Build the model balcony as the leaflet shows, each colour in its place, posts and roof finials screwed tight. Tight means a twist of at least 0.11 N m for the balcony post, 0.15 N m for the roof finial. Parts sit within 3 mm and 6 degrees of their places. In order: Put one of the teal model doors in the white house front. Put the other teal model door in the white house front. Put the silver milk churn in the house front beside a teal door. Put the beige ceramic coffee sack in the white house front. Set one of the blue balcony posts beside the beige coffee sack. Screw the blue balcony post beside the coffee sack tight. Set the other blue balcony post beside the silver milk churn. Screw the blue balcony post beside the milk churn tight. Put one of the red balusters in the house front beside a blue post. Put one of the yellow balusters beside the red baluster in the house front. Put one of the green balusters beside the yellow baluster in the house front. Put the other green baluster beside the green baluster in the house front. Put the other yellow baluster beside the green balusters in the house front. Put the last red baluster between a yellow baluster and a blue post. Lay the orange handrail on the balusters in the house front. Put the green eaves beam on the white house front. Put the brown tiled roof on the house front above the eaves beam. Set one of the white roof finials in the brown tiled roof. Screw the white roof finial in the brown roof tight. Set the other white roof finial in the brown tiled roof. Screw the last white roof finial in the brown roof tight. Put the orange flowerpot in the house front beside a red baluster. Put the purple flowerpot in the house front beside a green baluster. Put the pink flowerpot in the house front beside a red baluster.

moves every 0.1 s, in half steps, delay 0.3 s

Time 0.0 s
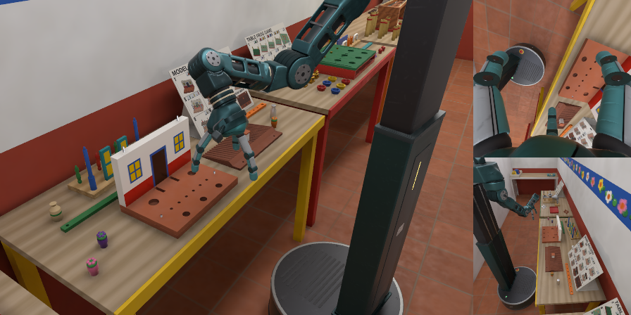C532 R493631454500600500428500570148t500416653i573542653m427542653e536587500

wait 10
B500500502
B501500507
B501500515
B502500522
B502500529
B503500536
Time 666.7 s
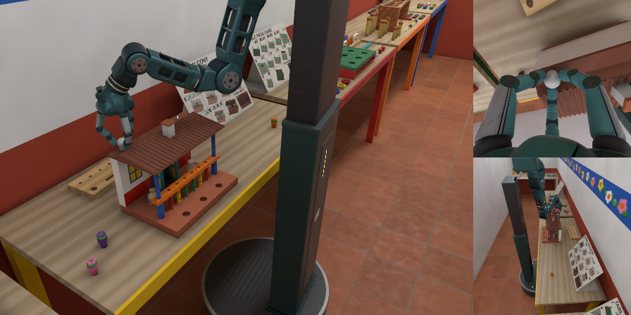C532 R418635490500600501599500516025t500479653i518511653m482510653e490599522

Rt500518490i475486484m525486484
Rm524486485
Ri476486485
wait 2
R500498500500518500500
R500498500500536500500
R500498500500544500500
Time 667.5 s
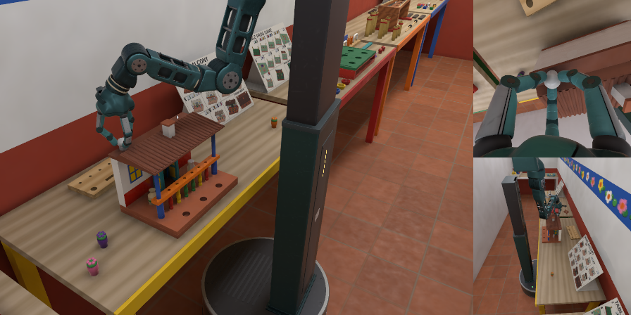C532 R418635490501600501599499516021t500481652i517510652m484510652e490599522

R500498500500544500500
R500498500500544500500
R500498500500544500500
R500498500500544500500
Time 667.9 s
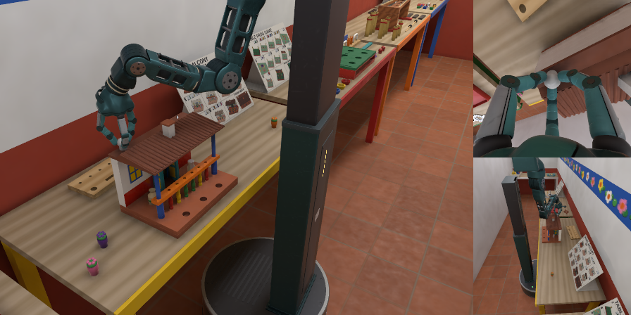C532 R418635490501600500600499499021t500481652i517510652m484509652e489599520

R500498500502544500500
R500498498502542500500
R500498498500542500500
R502498500500544500500
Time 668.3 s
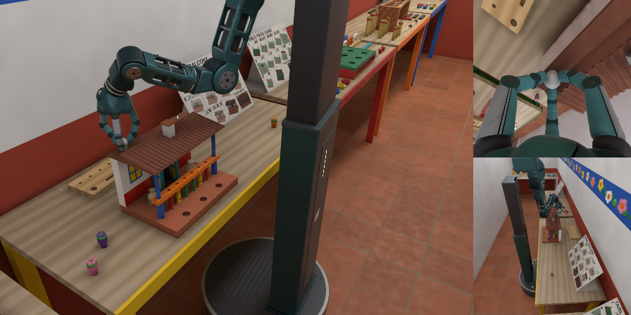C532 R418635490501600500592499462021t500481652i517510652m484509652e486597517

R502498498500544500500
R500498498500542500500
R500498500500544500500
R500498500500544500500
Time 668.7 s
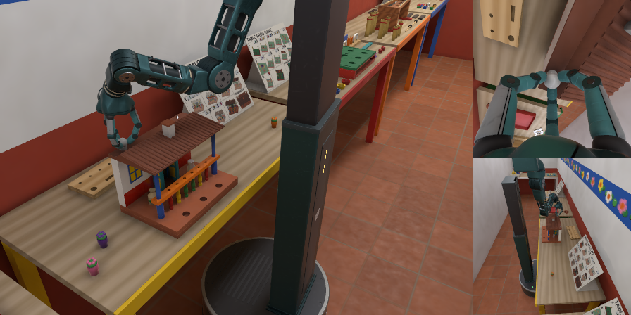C532 R418635490501600500578499437021t500481652i517510652m484509652e483595514

R500498500500540498500
R500498500500524498500
R500498500500508500500
hold
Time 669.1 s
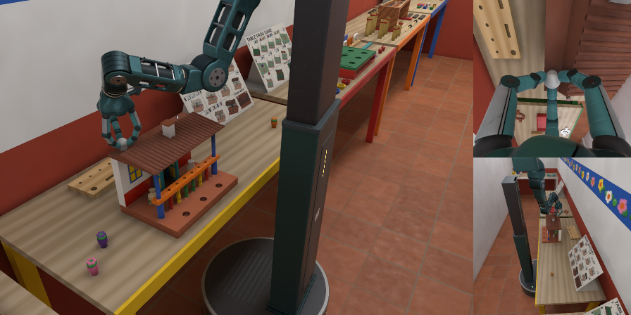C532 R418635490500600500552500415021t500481652i517510652m484509652e479593511

hold
Rt500509496i487493494m513493494
Rt500501500i499500500m501500500
Rt500499500i501500500m499500500
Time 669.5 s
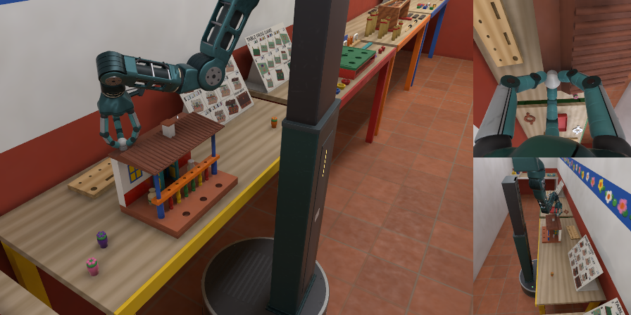C532 R418635490500600499539499408021t500481652i517510652m484509652e477592510

Rt500499500i501501500m499501500
Rt500498499i501501499m499501499
Rt500498499i502501499m498501499
hold
R502500500
R502500500500488500500m498501500
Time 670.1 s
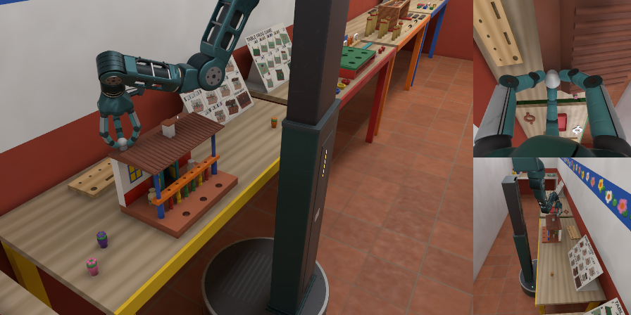C532 R418635490501600499539499408027t500478652i519511653m482511653e477592510

R500500500500468500500t500499501
R500500500500448500500
R500500500500430500500t500499501i501500501m499500501
R502500502500420500500
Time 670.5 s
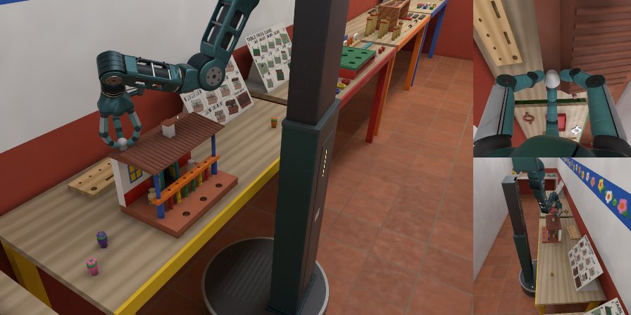C532 R418635489501600499540499408030t500477651i521512652m480512652e478592510

R500500502500418500500
R500500500500418502500
R500500500500416502500
R500500502498424500500
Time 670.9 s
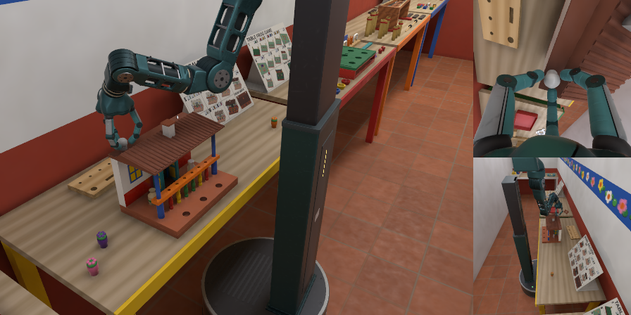C532 R418635489501600500580499440033t500476652i521512653m478513653e483596515

R500500502498438500500
R500500500500460500500
R500500500500482500500
hold
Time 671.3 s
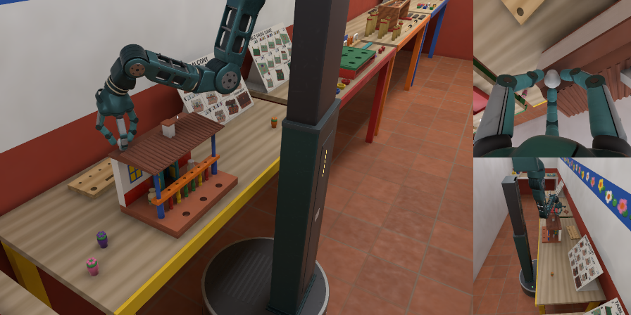C532 R418635489501600501600499497033t500475652i522512653m478513653e489599520

hold
Rt500505500i495497500m505497500
hold
Rt500505500i495497500m505497500
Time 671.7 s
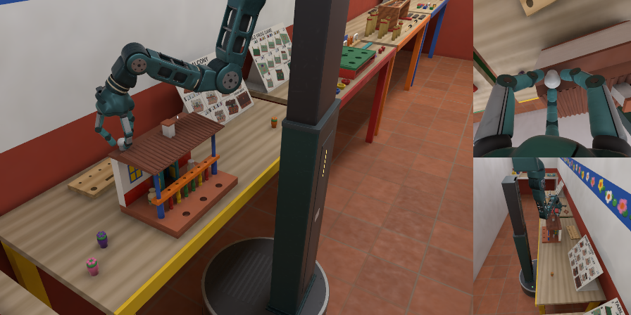C532 R418635489501600501599499516033t500475652i522512653m478513653e490599522

Rt500500499i499499499m505497499
Rt500504498i493496497m506497497
Rt500512495i484491492m514492492
Rt500515493i480489489m518490489
R500498500t500514494
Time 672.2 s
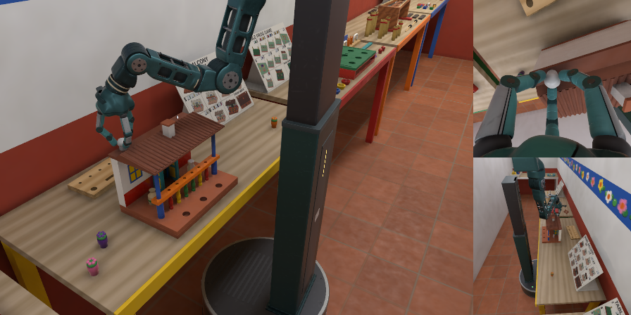C532 R418635489501600501599499516025t500479652i519511653m483510653e490599522

R500498500i482489490m517490491
R500498500500510500500
R500498500500526500500
R500498500500538500500
R500498500500544500500
R500498500500544500500
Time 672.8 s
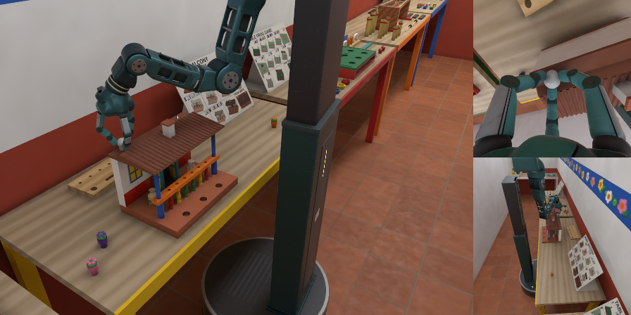C532 R418635489501600501600499510022t500480652i517510653m484509652e490599522

R500498502500544500500
R500498502500544500500
R500498500502544500500
R500498500502542500500
